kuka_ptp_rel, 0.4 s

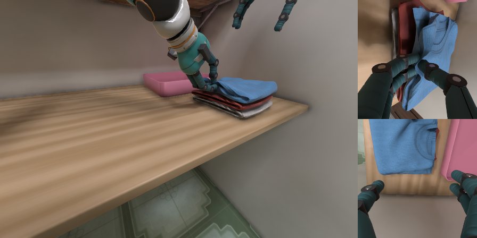R joints 121 55 -73 53 106 -97 -15, 652 -212 1034, 5 21 -98, 73 66 17, 106, tips 0 -62 146, 12 60 147, -12 61 147. L joints 133 42 -117 107 -144 27 91, 563 -80 876, 50 -54 -68, 46 -50 73, 0, tips 0 9 146, 12 -4 147, -12 -5 147. Torso joints 398. Base. Head 2 28. Camera 189 3 952, 88 3 -47, 3 -100 0

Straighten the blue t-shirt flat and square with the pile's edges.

R: GRIP(105.9)
L: PTP_REL {A1 0.24, A2 0.55, A3 0.08, A4 0.80, A5 0.05, A6 0.28, A7 -0.05}
